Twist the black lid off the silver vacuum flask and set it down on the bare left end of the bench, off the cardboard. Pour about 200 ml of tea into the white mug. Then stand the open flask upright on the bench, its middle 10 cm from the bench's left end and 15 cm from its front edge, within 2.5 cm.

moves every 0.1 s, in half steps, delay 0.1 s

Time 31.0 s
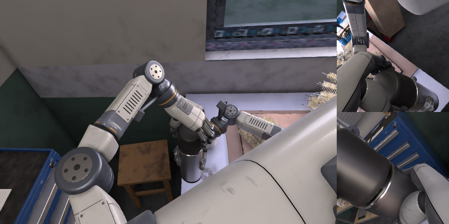C548 R501656333471520406406513532053t497506623i522573624m505576626r489584622l474597606e590643328 L503630336500600500409500542072t515496624i521410625m504407625r488407622l473417611e456587291

Li500505500m500505500r500505500l499496498
Li501500500m500505500r500505500l499492498
Lt500490501i500504500m500502500r500506500
Lt501470497i500513499m500506499l499494498
Lt503453491i499523498m500511499l500499500
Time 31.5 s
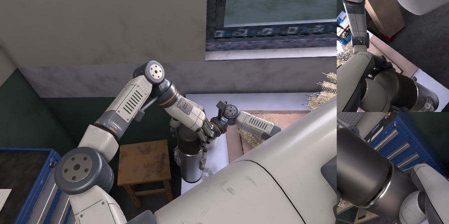C548 R501656333471520406406513532054t497505623i522573624m505576626r488584622l474597606e590643328 L503630336500600500409500542069t515497624i521413625m504412625r488414622l473414610e456587291

Lt503449487i499526496m500514498r500507499l500502500
Lt503450486i499528496m500516498l500503501
Lm500517497
hold
hold
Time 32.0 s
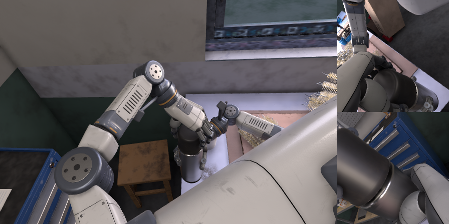C548 R501656333471520406406513532054t497505623i522573624m505576626r488584622l474597606e590643328 L503630336500600500409500542064t516492625i522414625m504411625r487417621l473413610e456586291

L501500498501496498500
L501500498501492498500
R500496500 L503498499500482500500
L503498499500472500500
L503500499501466498500
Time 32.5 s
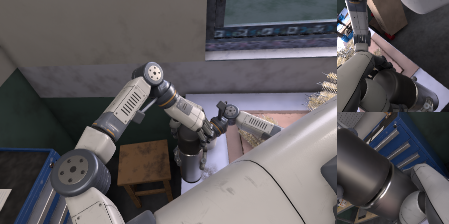C548 R501656333471520406406513531054t497505623i522573624m505576626r488584622l474597606e590643328 L503630336500600500407500537064t513493624i522415626m504411625r487416621l473414610e454587290

L503500499501462498500
L502500501501458498500t513450486l500499500
Rt509540498l500492503 L503498502501456498500e469486473
L502498504500456500500t522450486i496524495
L502498504502456501500t525450486l500499500
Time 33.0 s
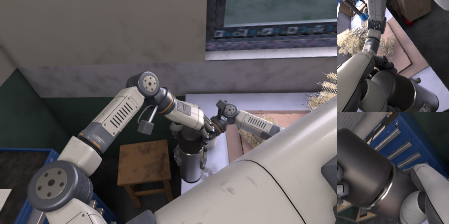C548 R501655333473519406405512529053t494506622i522572624m505576625r488584622l474598606e589643329 L504630335500600500400500507062t501492623i525418626m506411625r487414621l472413610e447586284

Rt512539499 L501498503503454499500t529450486m497517497
L500498504503454499500t530449486
L500498504501460498500
Rt512540499m499487495l500482505 L502500501500470500500
R501498503501506498500 L504500498500484500500t509450485i497529495m500515498r501506500
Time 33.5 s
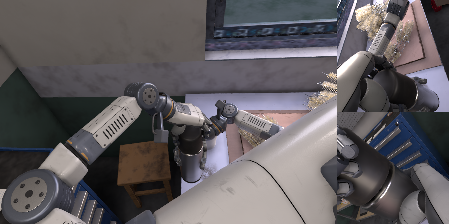C548 R501655332474520406405513529054t497506623i522572624m505576625r488584622l474596606e589643329 L504630336500600500404500473063t520492624i522415625m503413625r486419621l472413610e442582278

Lt502451485r501499501
Rl500488503 Lt499451486m502514498r501497501
L504500493498500499500t497452486
Lt497452486r502504499
Rt507542497 Lt497452486r501507499
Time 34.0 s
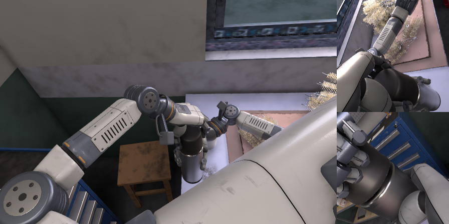C548 R501656332471521406406512532055t499504623i522572624m504575625r488583622l474592608e590643328 L504630336500600501406500465062t525491624i519414625m501414625r487418622l472413610e441581277

hold
L503500495500498500500t496451486m504514498r501507499
R499498502499504497500 L505500496500490500500e499486495
R498498503499510497500 L505500496498470499500t495451486e496470486
R498496503499516497500 L505500496498450499500
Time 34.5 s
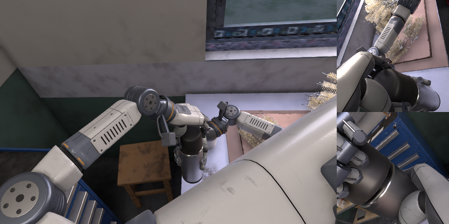C548 R501656332470521407406512532054t499505623i522572624m504575625r488583622l474592608e591643327 L504630336500600501407500463063t522492624i520414625m501413625r487419622l472413610e440580276

R499496502499520497500 L505498496500438500500
R499496502499522497500t506541497l501489503 L506500497501434498500t500451486i500528496m503516497r501507499e521418480
R499498502499522497500 L506500497499434497500e544400484
R498498503498520499500 L504500498498436499500
R499496502498520499500 L504500498500436500500e555432497
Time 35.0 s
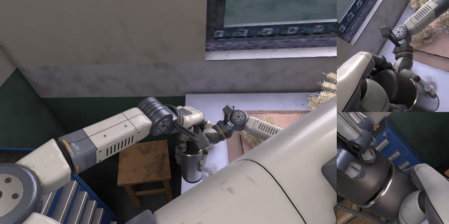C548 R500656333453521414414513550054t498505623i522572624m504575625r488584622l474593608e597642322 L505630336500600500442500418064t512492624i522415625m503412626r488415622l473413610e445561271

R499496502498522499500 L501500498500434500500t507452486r500509499e540466507
R498498503498522499500 L500500500500432500500
R497498505498524499500 L500500500499428502500
R500496507498524499500 L502500501499426502500
R501496505498524499500e521492480 L500500500500426500500t508452486e546502533
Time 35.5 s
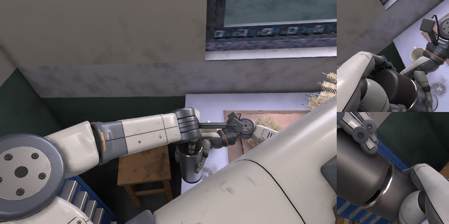C548 R499656334437521425426512566054t497505623i522572624m504575625r488584621l474593607e602642315 L505629337501600500500500400064t512491624i522415626m504411625r488414621l473413610e457550273

R500498504498524499500 L498500499500426500500e529526542
R499498506498524499500 L498502499499426502500e525540549
R499498506497524498500 L498502499497426501500e526548552
R500498504497522498500 L499500497498428499500e525556549
R500498504497520501500 L500500496498436499500e522556542
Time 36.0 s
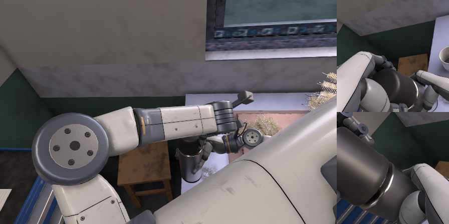C548 R498656335422521441442512580054t496505622i522572624m504575625r488583621l474593607e607640308 L505629338500600501563500422064t515491624i522414626m504411625r488415621l473413610e466556284

R500498504497514501500e509492496 L501502494497454501500i497530495e516546532
R501496503497508498500 L501500494497474501500t502472496i498517499m501510499r500505500e510530519
R501496503497504498500 L501500494497488501500t499497500i500502500m500501500r501500500l500499500
Rt509541498r501494500l500489503 L501502494t499502500i500498500m500498500r500497500l500498499
Lt499504499i500496500m500496500r500495500l500496499
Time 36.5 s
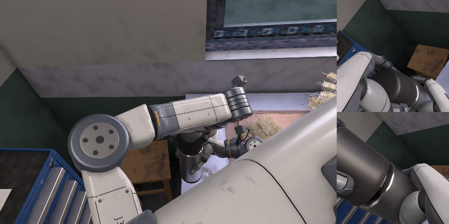C548 R498655335416521450451512587053t496505622i522571624m504575625r488583621l474593607e609639306 L504629338500600501586501449064t516492624i522413626m504411625r487415621l473413610e469566291

Lt499511499i499492500m500492500r500491500l500492497
R502498504 Lt499522498i498485499m500484500r500483500l500487495
Lt500517499i498485498m500485500r500487500l500489495
Lt500509499i498489497m500492499r500491500l500492496
Lt500500501i498494497m500500499r500497500
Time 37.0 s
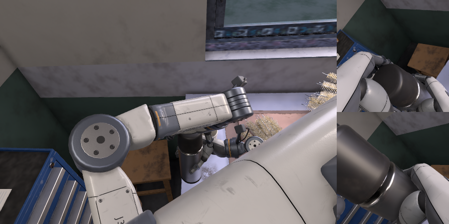C548 R498655336416520450452512587054t498505623i522572624m504575625r488583622l473592608e609639306 L504629337500600500587500450096t515511623i522395624m504394626r488398622l473401605e469566291

Lm500504500
L501500498500502500500i499497498
R502498501499498497500 L501500498500508500500t500499500e490510501
R502500501499494497500 L501500498500522500500i500498499e475520499
R502500501499488497500 L501500498500544500500
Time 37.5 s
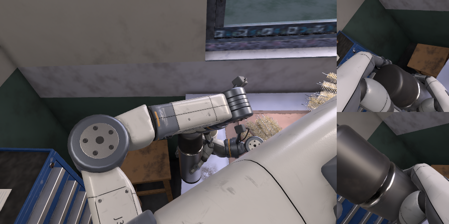C548 R498655336416520449451512586054t497505623i522572624m504575625r488583622l473592608e609639307 L505629337500600500585500448096t515511623i520392623m504396625r488395622l472397603e468567291

R501500498499484497500 L504500498500562500500i501499499
R501498498501482498500 L505500496500574500500e436524475
R501498498501480498500 L505500496502580501500i502500500
R501498498500480496500 L505500496502580501500
R501498498499480495500 L505498496500580500500
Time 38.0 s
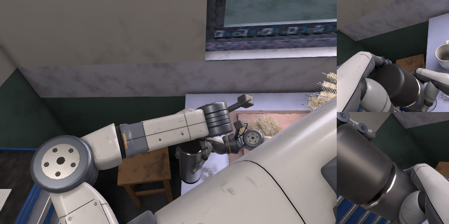C548 R498655335423519439440511579054t497505623i522572624m504575625r488583622l473592608e606641309 L505629337500600500544500410096t515511623i520393623m504396625r488395622l472397603e454572286

R503498499499480495500 L503500495500580500500i501500500
R503498499499480495500 L500500496502580501500i501500500
R503498499500478496500l502491502 L499500495502580501500i501500500
R503498499499480497500 L498500496500578500500
R503498499499480497500 L497500498500578500500
